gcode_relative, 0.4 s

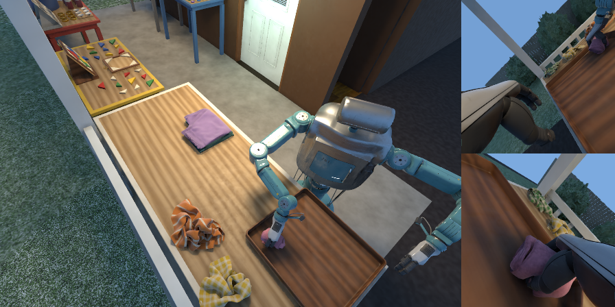R 642 -120 822, 2 0 -100, 100 -6 2, 26, tips 15 26 124, 21 67 126, 4 67 125. L 532 367 971, 27 -12 -96, -88 38 -29, 54, tips 15 -12 125, 21 -81 125, 4 -81 125. Base. Camera 1120 -132 1970, -57 -29 -77, -49 87 4

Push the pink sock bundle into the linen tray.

T1 G91 G1 X0.0 Y0.0 Z0.0 A0.0 B0.0 C0.0 S75.0
T1 M100 (thumb) -0.5 -30.4 1.3
T1 M100 (index) 0.1 30.1 2.0
T1 M100 (middle) 0.0 30.0 1.3
T2 G91 G1 X0.0 Y0.0 Z0.0 A0.0 B0.0 C0.0 S54.7
